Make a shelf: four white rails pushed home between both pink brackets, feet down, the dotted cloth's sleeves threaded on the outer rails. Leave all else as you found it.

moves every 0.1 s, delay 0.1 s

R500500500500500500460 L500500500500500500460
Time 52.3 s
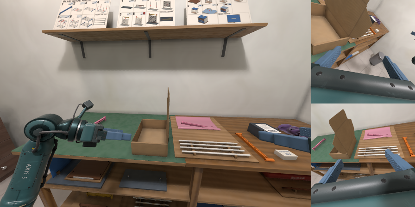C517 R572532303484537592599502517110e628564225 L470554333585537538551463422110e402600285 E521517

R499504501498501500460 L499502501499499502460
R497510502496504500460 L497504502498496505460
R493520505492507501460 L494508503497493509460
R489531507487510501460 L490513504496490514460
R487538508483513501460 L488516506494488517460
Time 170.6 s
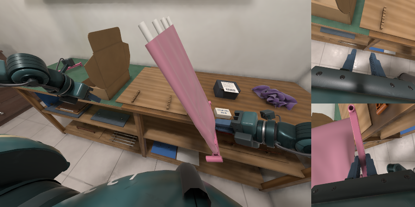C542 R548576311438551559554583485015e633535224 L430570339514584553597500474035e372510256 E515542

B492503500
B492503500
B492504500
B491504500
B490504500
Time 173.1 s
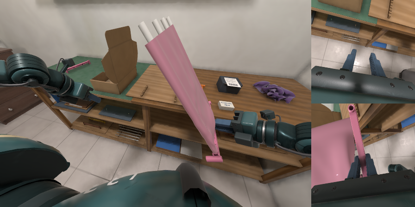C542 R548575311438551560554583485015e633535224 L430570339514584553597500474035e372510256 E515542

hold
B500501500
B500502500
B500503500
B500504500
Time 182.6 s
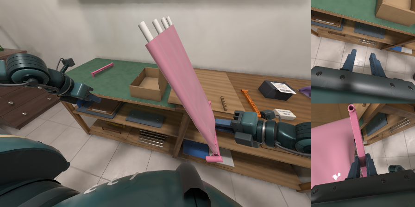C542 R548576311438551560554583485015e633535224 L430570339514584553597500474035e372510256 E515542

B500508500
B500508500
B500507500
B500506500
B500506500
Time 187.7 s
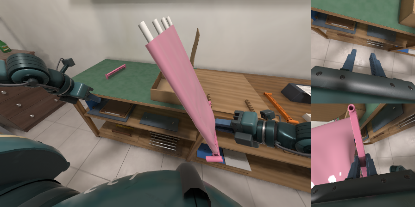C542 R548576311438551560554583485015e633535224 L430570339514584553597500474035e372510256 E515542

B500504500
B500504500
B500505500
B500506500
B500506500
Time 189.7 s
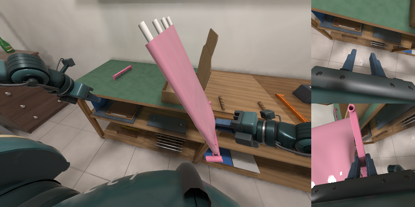C542 R548576311438551560554583485015e633535224 L430570339514584553597500474035e372510256 E515542

B500510500
B500510500
B500509500
B500508500
B500507500
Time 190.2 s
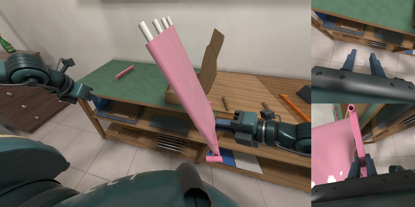C542 R548576311438551560554583485015e633535224 L430570339514584553597500474035e372510256 E515542

B500507500
B500506500
B500506500
B500505500
B500504500
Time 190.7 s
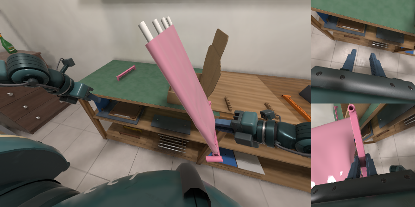C542 R548576311438551560554583485015e633535224 L430570339514584553597500474035e372510256 E515542

B500503500
hold
B500501500
hold
hold
B500502500
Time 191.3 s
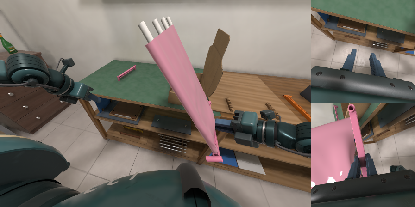C542 R548576311438551560554583485015e633535224 L430570339514584553597500474035e372510256 E515542

B500503500
B500503500
B500504500
B500505500
B500506500
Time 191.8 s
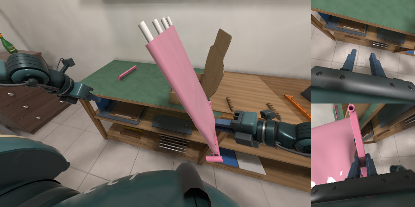C542 R548576311438551560554583485015e632535224 L430570339514584553597500474035e372510256 E515542

B500506500
B500507500
B500508500
B500509500
B500509500
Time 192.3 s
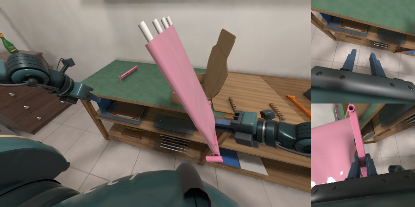C542 R548576311438551560554583485015e633535224 L430570339514584553597500474035e372510256 E515542

B500509499
B500510499
B500510500
B500510500
B500511500
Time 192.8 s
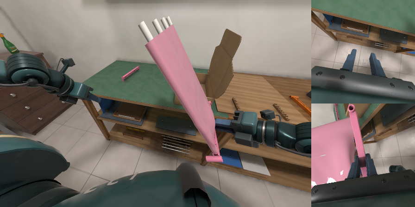C542 R548576311438551560554583485015e632535224 L430570339514584553597500474035e371510256 E515542

B500511500
B500511500
B500510500
B500510500
B500510500
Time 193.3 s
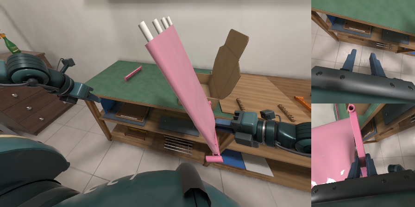C542 R548576311438551560554583485015e633535224 L430570339514584553597500474035e372510256 E515542

B500511500
B500510500
B500509500
B500509500
B500508500
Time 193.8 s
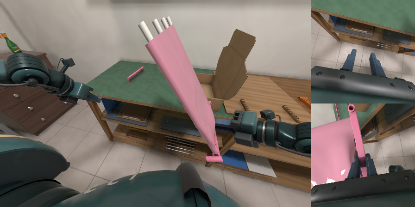C542 R548576311438551560554583485015e633535224 L430570339514584553597500474035e372510256 E515542

B500508500
B500507500
B500506500
B500505500
B500505500
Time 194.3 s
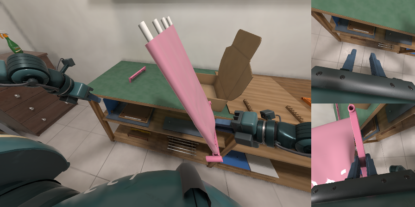C542 R548575311438551559554583485015e632535224 L430570339514584553597500474035e372510256 E515542

B500504500
B500503500
B500502500
hold
hold
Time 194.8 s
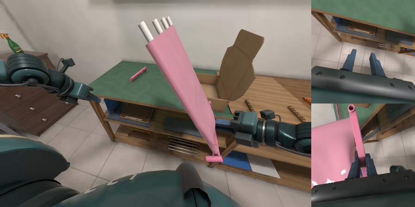C542 R548576311438551560554583485015e633535224 L430570339514584553597500474035e372510256 E515542

B500502500
B500504500
B500506500
B500507500
B500508500
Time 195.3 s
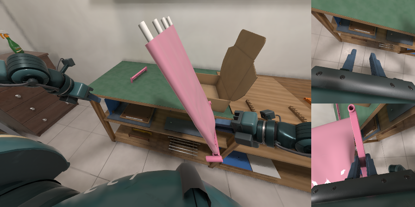C542 R548576311438551560554583485015e633535224 L430570339514584553597500474035e372510256 E515542

B500509500
B500510500
B500510499
B500509499
B500508500
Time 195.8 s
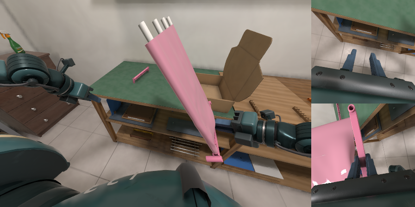C542 R548576311438551560554583485015e633535224 L430570339514584553597500474035e372510256 E515542

B500506500
B500505500
hold
hold
B501501500
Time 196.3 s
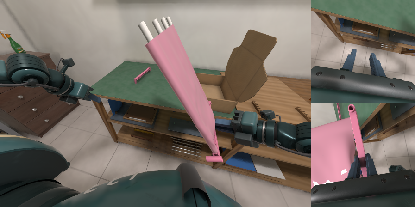C542 R548576311438551560554583485015e633535224 L430570339514584553597500474035e372510256 E515542

B502502500
B503503500
B504503500
B504504500
B505505500
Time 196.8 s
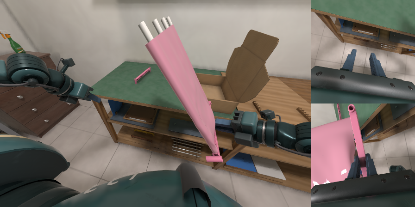C542 R548575311438551560554583485015e633535224 L430570339514584553597500474035e372510256 E515542

B506505500
B507505500
B508506500
B508507500
B508507500
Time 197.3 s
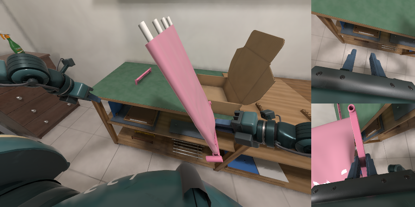C542 R548576311438551560554583485015e633535224 L430570339514584553597500474035e372510256 E515542

B508506500
B508506500
B507506500
B507506500
B507506500
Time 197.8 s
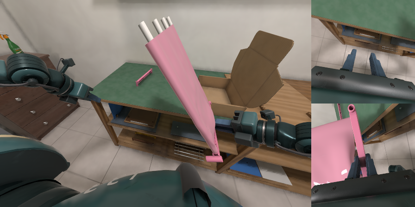C542 R548576311438551559554583485015e633535224 L430570339514584553597500474035e372510256 E515542

B506505500
B505505500
B504504500
B504503500
hold
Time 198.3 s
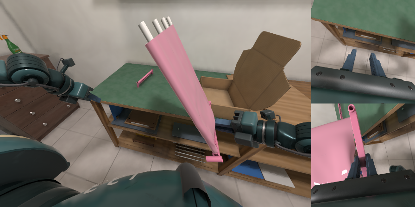C542 R548576311438551559554583485015e633535224 L430570339514584553597500474035e372510256 E515542

B501501500
hold
B501501500
B502502500
B503503500
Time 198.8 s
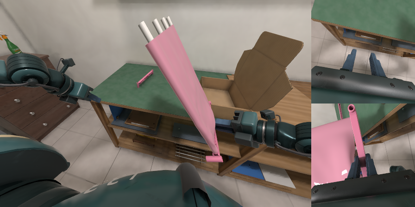C542 R548575311438551560554583485015e633535224 L430570339514584553597500474035e372510256 E515542

B504503500
B505504500
B506505500
B507506500
B508506500
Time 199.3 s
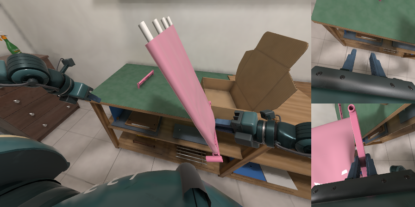C542 R548576311438551560554583485015e633535224 L430570339514584553597500474035e372510256 E515542

B508506500
B508506500
B507507500
B507507500
B507506500
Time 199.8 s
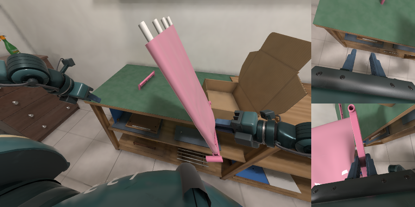C542 R548576311438551559554583485015e633535224 L430570339514584553597500474035e372510256 E515542

B508505500
B507505500
B506505500
B505504500
B504503500
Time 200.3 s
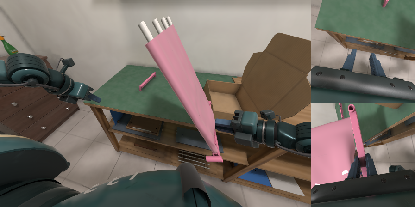C542 R548576311438551559554583485015e633535224 L430570339514584553597500474035e372510256 E515542

B503503500
hold
hold
hold
B502501500
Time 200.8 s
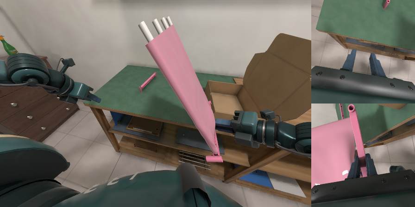C542 R548576311438551559554583485015e633535224 L430570339514584553597500474035e372510256 E515542

B503503500
B504504500
B505504500
B506504500
B506505500
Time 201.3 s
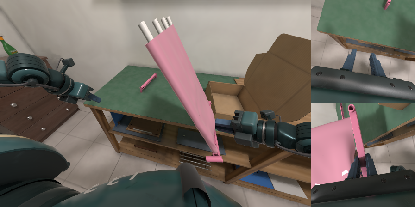C542 R548575311438551560554583485015e633535224 L430570339514584553597500474035e372510256 E515542

B507506500
B508507500
B508507500
B508506500
B508506500
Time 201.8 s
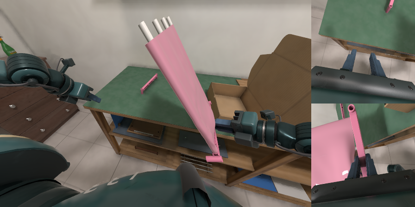C542 R548576311438551559554583485015e633535224 L430570339514584553597500474035e372510256 E515542

B507506500
B507506500
B507506500
B506505500
B505505500
